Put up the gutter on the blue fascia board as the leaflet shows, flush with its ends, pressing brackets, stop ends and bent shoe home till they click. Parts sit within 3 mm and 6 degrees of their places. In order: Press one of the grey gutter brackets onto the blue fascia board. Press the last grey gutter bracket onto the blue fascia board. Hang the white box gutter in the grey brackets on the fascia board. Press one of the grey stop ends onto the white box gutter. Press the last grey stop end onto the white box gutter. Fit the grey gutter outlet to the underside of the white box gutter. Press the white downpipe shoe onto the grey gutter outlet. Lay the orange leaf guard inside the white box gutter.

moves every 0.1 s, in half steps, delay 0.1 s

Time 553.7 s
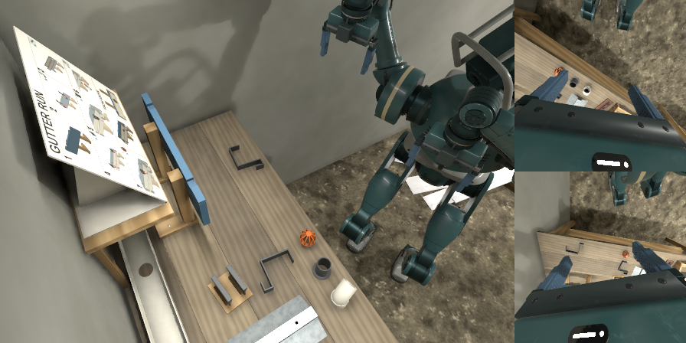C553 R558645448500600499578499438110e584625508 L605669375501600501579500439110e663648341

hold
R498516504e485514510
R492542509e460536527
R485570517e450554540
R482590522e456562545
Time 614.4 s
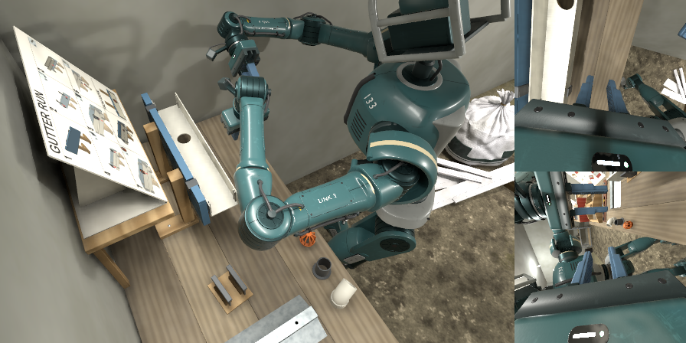C553 R501668446536540416465589528030e546668523 L490681418485595528587499549026e504642329

hold
B500500503
B500501511
B499502522
B499503534
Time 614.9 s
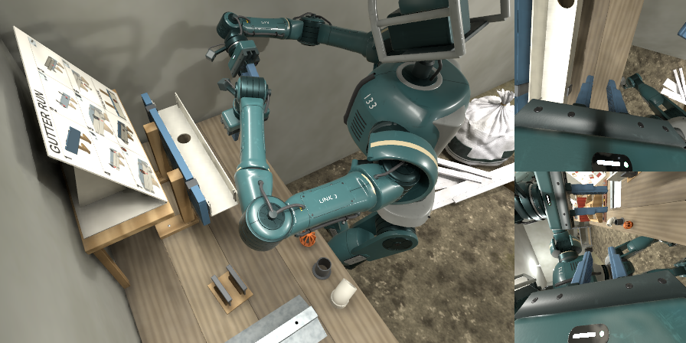C553 R500668445537540416464589527030e545668522 L490681417485595528586499550026e505642328

L500500497 B499504545
B499505555
B498505564
B498506571
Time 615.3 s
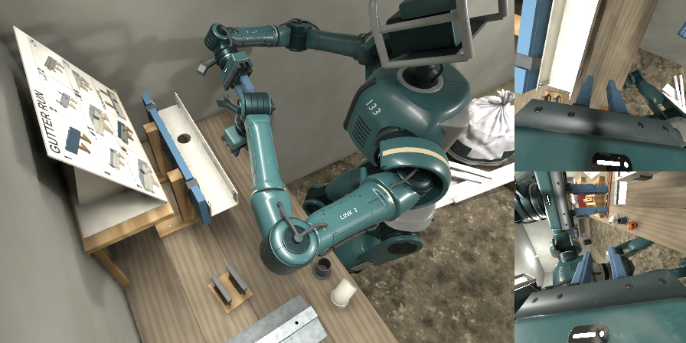C553 R498668430547540421461589523030e532668513 L491681401482595526580499561026e517642315

B497506576
B497507579
B497507581
B498507580
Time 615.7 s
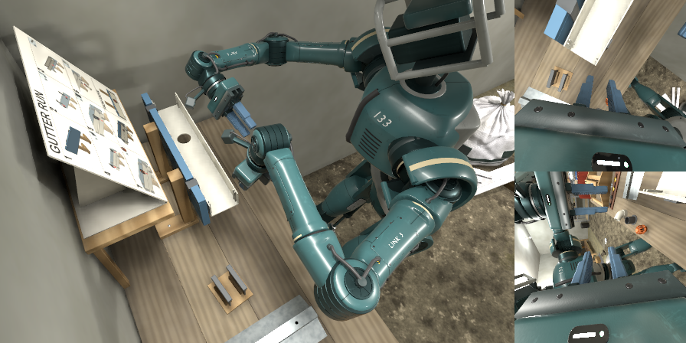C553 R497668405563540434457589514030e513668493 L497681375477595522565498576026e541643297

B498506578
B498506575
B498505569
B498505561
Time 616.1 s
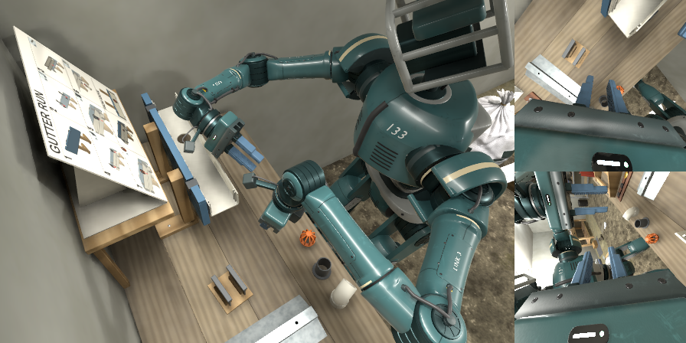C553 R503668378577540450455589503030e498668467 L509681349472595516545498589026e570643283

B498504552
B499504543
B499503532
B500502521
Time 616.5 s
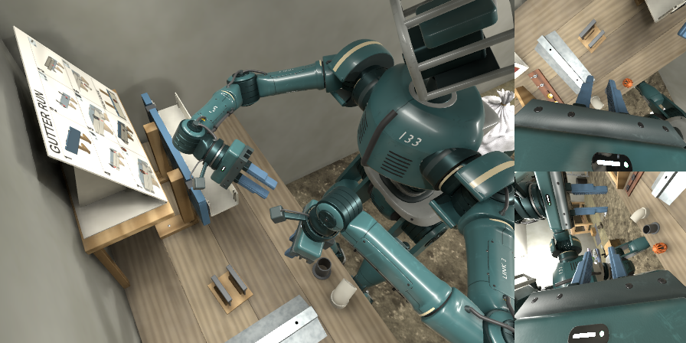C553 R510668361584540463455589496030e491668449 L521681334470595511531498595026e591643278

hold
hold
hold
hold
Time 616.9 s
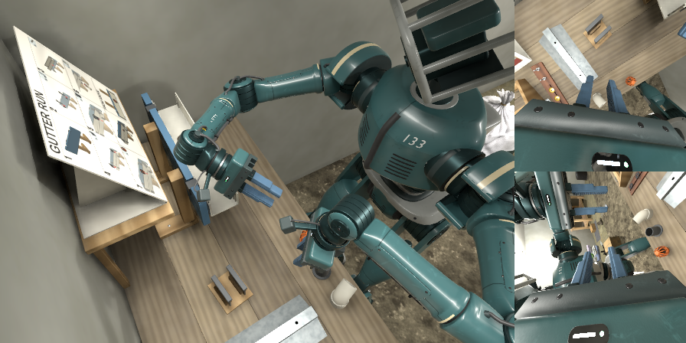C553 R512668358585540466456589495030e490668444 L524681330470595510527498596026e596643277

hold
R491526492500494516504
R480554485496486534500
R473578476495480548500
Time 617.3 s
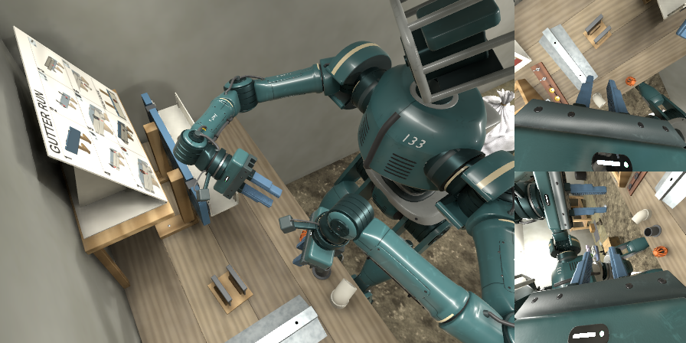C553 R511670357584543467452588494034e490668443 L524681330470595510527499596026e596643277

R468590472494476556500
R464598470494474561500
R461600470494472561500
R458600470499470560500
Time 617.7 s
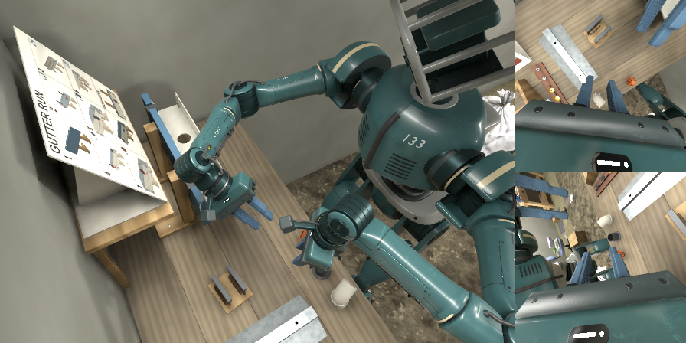C553 R504688352566571477425563480034e491665434 L524681330470595510527499596026e596642277

R456598471502468560500
R459596471505466557500
R459596471506464556500
R458594470508464555500
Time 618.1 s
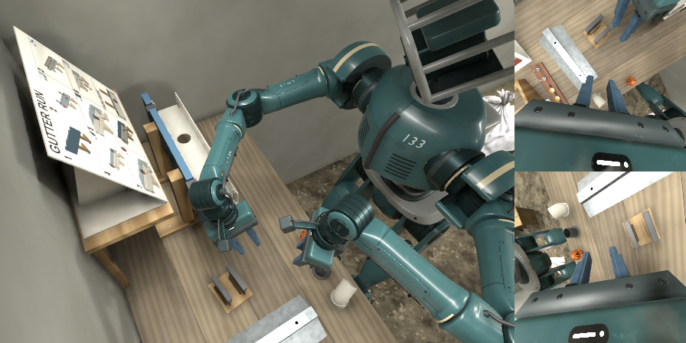C553 R496708345535593490413529461034e493664424 L524681330470595510527499596026e596642277

R461590470509466549500
R473580478506476536500
R484566490502488522500
R493540498500496510500
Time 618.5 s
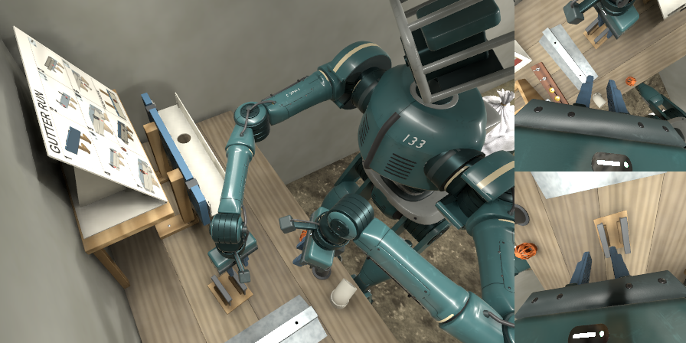C553 R488727340503600500419503441034e498666414 L524681330470595510527499596026e596642277

hold
hold
hold
hold
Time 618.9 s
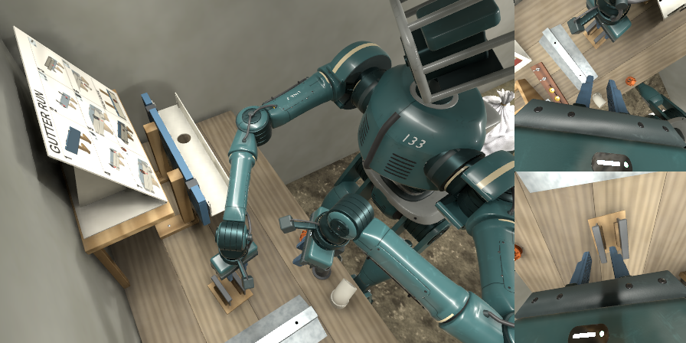C553 R487732339499600500420499440034e499667413 L524681330470595510527499596026e596642277

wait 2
R498524501
R497548502
R498558504
R498548501
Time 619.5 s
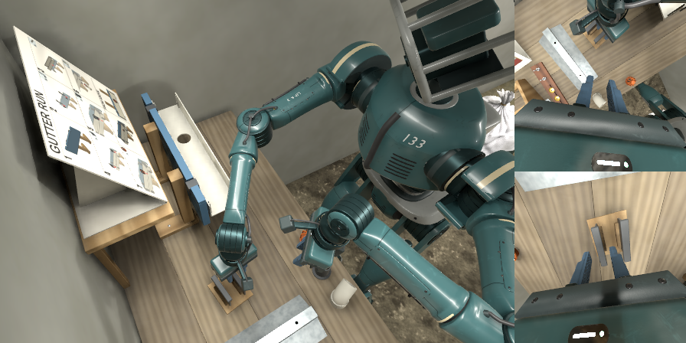C553 R487737340499600500420499440034e500670413 L524681330470595510527499596026e596643277

R501530502
R500510500
hold
R500500500500500500466
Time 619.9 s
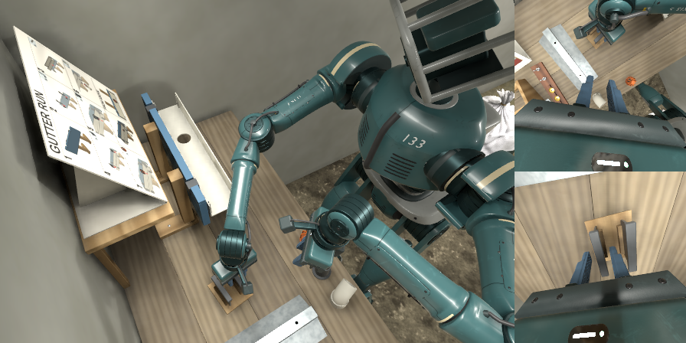C553 R487743340499600500420499440034e501673412 L524681330470595510527498596026e596642277

hold
hold
hold
hold
